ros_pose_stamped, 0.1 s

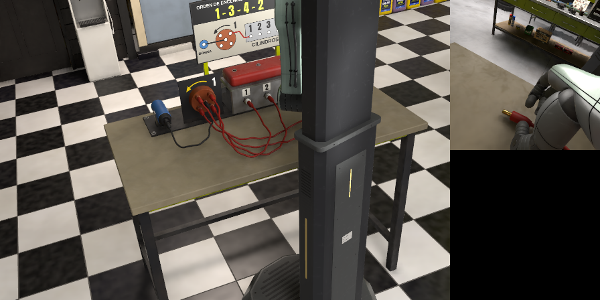R 154 -347 28, -4 -29 -96, -99 14 0, 16, tips 22 32 129, 23 81 130, 8 53 89, -14 48 79. Base. Camera -1036 964 1074, 71 -43 -55, -57 -82 -9
pose: {position: {x: 0.1542, y: -0.3465, z: 0.0281}, orientation: {x: 0.647, y: -0.748, z: 0.096, w: 0.110}}
gripper: {position: 0.0159}
thumb: {thumb_x: 0.0224, thumb_y: 0.0317, thumb_z: 0.1291}
index: {index_x: 0.0231, index_y: 0.0807, index_z: 0.1304}
middle: {middle_x: 0.0079, middle_y: 0.0527, middle_z: 0.0892}
ring: {ring_x: -0.0136, ring_y: 0.0480, ring_z: 0.0793}
base: {forward: 0.0000, left: 0.0000, turn_left: 0.000}

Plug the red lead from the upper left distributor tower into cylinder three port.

pose: {position: {x: 0.1492, y: -0.3512, z: 0.0090}, orientation: {x: 0.644, y: -0.751, z: 0.095, w: 0.111}}
gripper: {position: 0.0141}
thumb: {thumb_x: 0.0224, thumb_y: 0.0337, thumb_z: 0.1291}
index: {index_x: 0.0231, index_y: 0.0787, index_z: 0.1304}
middle: {middle_x: 0.0079, middle_y: 0.0528, middle_z: 0.0894}
ring: {ring_x: -0.0136, ring_y: 0.0480, ring_z: 0.0788}
